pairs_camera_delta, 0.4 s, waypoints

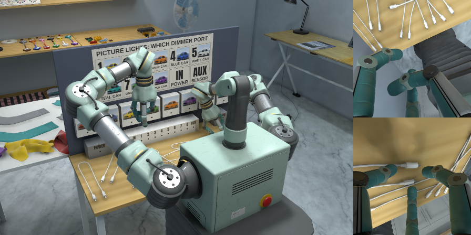R 211 66 1746, 42 80 43, 90 -29 -34, 43, tips 0 -36 146, 23 14 146, -23 13 147. L -118 10 1340, 0 88 47, 86 -24 45, 38, tips 0 -28 102, 23 -13 147, -23 -13 146. Base. Camera 924, 0 -88 -47

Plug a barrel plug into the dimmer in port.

R: position x=+1 y=+1 z=-1 rotation rx=-3.8 ry=-13.3 rz=-15.5 thumb thumb_x=+0 thumb_y=+0 thumb_z=+0 index index_x=+0 index_y=+0 index_z=+0 middle middle_x=+1 middle_y=+0 middle_z=-1 | L: rotation rx=+0.1 ry=+0.0 rz=+0.0 thumb thumb_x=+0 thumb_y=+0 thumb_z=+0 index index_x=+1 index_y=+0 index_z=+0 middle middle_x=+0 middle_y=+0 middle_z=+0
